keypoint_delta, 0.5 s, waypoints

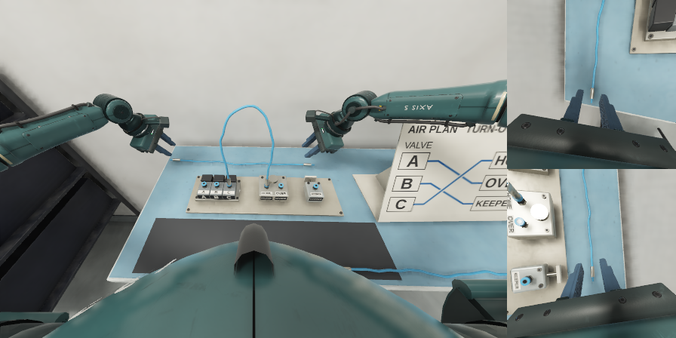R 187 390 441, -34 91 26, -11 -31 94, 30. L -302 402 462, 21 91 34, -19 38 -90, 30. Base. Head 0 48. Camera 498, 0 74 67, 100 0 0

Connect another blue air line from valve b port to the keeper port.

R482553554588506434602538440 L518543572445501412428540421 B500500500
